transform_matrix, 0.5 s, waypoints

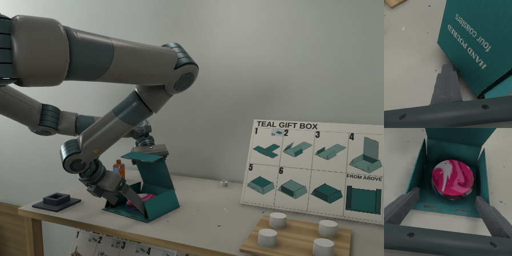R 503 20 33, 69 14 -71, 20 -98 0, 119. L 659 53 40, -16 -69 -71, -97 23 0, 0. Base. Camera -81 -884 421, 68 72 -15, 73 -69 -1
right matrix: 0.697 0.203 0.688 0.503 0.145 -0.979 0.143 0.020 0.702 0.000 -0.712 0.033; gripper: 0.119
left matrix: -0.163 -0.973 -0.165 0.659 -0.687 0.232 -0.689 0.053 0.708 0.001 -0.706 0.040; gripper: 0.000
base: 0.000 0.000 0.000

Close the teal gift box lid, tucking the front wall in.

right matrix: 0.694 0.204 0.691 0.503 0.145 -0.979 0.143 0.021 0.706 0.001 -0.709 0.034; gripper: 0.121
left matrix: -0.156 -0.975 -0.160 0.647 -0.688 0.223 -0.691 0.053 0.709 0.002 -0.705 0.044
